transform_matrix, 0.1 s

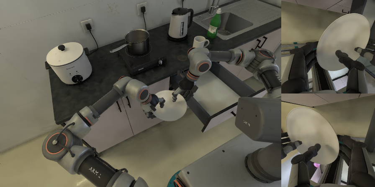R 455 -80 923, 0 37 -93, 0 -93 -37, 40, tips 0 -30 145, 23 29 147, 0 28 146, -23 28 147. L 455 60 922, 0 -38 -93, 0 -93 38, 40, tips 0 30 145, 23 -28 146, 0 -28 147, -23 -28 147. Base. Camera 95 264 1605, 58 -20 -79, -44 -89 -9
right matrix: 1.000 -0.002 0.000 0.455 -0.001 -0.927 0.374 -0.080 0.000 -0.374 -0.927 0.923; gripper: 0.040; thumb: 0.000 -0.030 0.145; index: 0.023 0.029 0.147; middle: 0.000 0.028 0.146; ring: -0.023 0.028 0.147
left matrix: 1.000 0.002 0.000 0.455 0.002 -0.926 -0.377 0.060 -0.001 0.377 -0.926 0.922; gripper: 0.040; thumb: 0.000 0.030 0.145; index: 0.023 -0.028 0.146; middle: 0.000 -0.028 0.147; ring: -0.023 -0.028 0.147
base: 0.000 0.000 0.000

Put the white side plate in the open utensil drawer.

right matrix: 1.000 -0.001 0.000 0.455 -0.002 -0.928 0.373 -0.080 0.000 -0.373 -0.928 0.923; gripper: 0.036; index: 0.023 0.028 0.147; middle: 0.000 0.024 0.145
left matrix: 1.000 0.002 0.000 0.455 0.002 -0.926 -0.377 0.060 -0.001 0.377 -0.926 0.923; gripper: 0.037; middle: 0.000 -0.025 0.146; ring: -0.023 -0.028 0.146
base: 0.000 -0.006 0.000
